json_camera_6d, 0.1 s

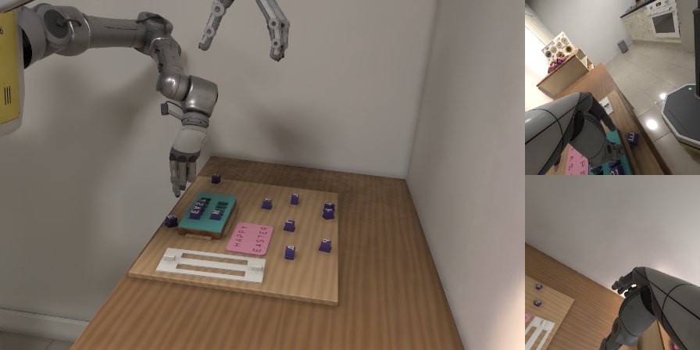R -33 -208 913, -9 94 33, 96 17 -22, 104, tips 9 -10 133, 25 112 135, 7 113 135, -11 113 131. L -195 30 1335, -8 94 33, 9 -32 94, 14, tips 15 -29 134, 17 -72 135, 7 -47 80, -11 -44 71. Base. Camera 1431, 9 -94 -33
{"right": {"position": [-0.033, -0.208, 0.913], "rotation": [0.265, -0.296, 0.918, 0.960, 0.168, -0.223], "gripper": 0.104, "thumb": [0.009, -0.010, 0.133], "index": [0.025, 0.112, 0.135], "middle": [0.007, 0.113, 0.135], "ring": [-0.011, 0.113, 0.131]}, "left": {"position": [-0.195, 0.030, 1.335], "rotation": [-0.992, -0.110, 0.062, 0.095, -0.318, 0.943], "gripper": 0.014, "thumb": [0.015, -0.029, 0.134], "index": [0.017, -0.072, 0.135], "middle": [0.007, -0.047, 0.080], "ring": [-0.011, -0.044, 0.071]}, "base": [0.000, 0.000, 0.000]}

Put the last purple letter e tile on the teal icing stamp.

{"right": {"position": [-0.033, -0.208, 0.913], "rotation": [0.265, -0.298, 0.917, 0.960, 0.167, -0.223], "gripper": 0.104, "thumb": [0.009, -0.010, 0.133], "index": [0.025, 0.112, 0.135], "middle": [0.007, 0.113, 0.135], "ring": [-0.011, 0.113, 0.131]}, "left": {"position": [-0.199, 0.034, 1.332], "rotation": [-0.966, -0.163, 0.199, 0.241, -0.304, 0.922], "gripper": 0.014, "thumb": [0.016, -0.029, 0.134], "index": [0.017, -0.072, 0.135], "middle": [0.007, -0.047, 0.080], "ring": [-0.011, -0.044, 0.071]}, "base": [0.000, 0.000, 0.000]}
